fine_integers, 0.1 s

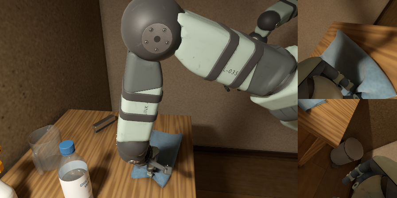R 379 -97 147, -23 -12 -97, 87 41 -26, 16, tips 12 19 104, 12 59 105, 5 37 63, -8 34 55. L 336 358 14, 2 -4 -100, -58 81 -4, 1, tips 12 -25 105, 14 -41 105, 5 -36 63, -9 -34 56. Camera -45 641 504, 72 -52 -45, -60 -80 -2
37930,-9709,14669,-15978,-25210,3396,1598,1233,1912,10398,1236,5886,10516,542,3655,6268,-844,3361,5544,33584,35757,1376,-9594,29874,-627,77,1233,-2502,10481,1436,-4057,10474,520,-3621,6251,-852,-3370,5592

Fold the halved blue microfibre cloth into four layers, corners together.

37944,-9712,14656,-15972,-25207,3387,1566,1244,1897,10400,1225,5900,10513,537,3653,6219,-843,3370,5522,33580,35786,1387,-9603,29873,-667,0,1234,-3102,10381,1453,-3891,10433,516,-3625,6292,-852,-3372,5623
